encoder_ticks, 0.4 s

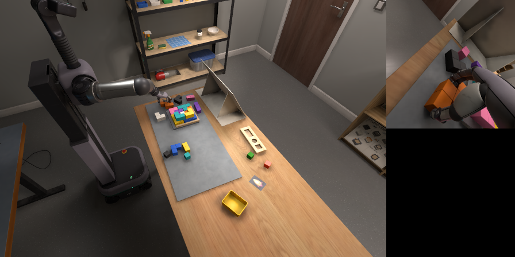R joints 99 25 51 109 -135 -64 115, 489 -30 857, 0 0 -100, 98 -18 0, 56, tips 13 4 105, 20 73 106, 5 72 106, -8 34 55. Torso joints 809. Base. Camera 248 -1102 1820, 26 60 -76, 91 -41 -1
3175,2330,2632,3291,508,1320,3359,56,13,4,105,20,73,106,5,72,106,-8,34,55,809,0,0,2048

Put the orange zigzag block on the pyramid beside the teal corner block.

3197,2340,2638,3308,527,1315,3348,39,14,33,101,19,59,105,4,57,103,-8,34,51,809,0,0,2048
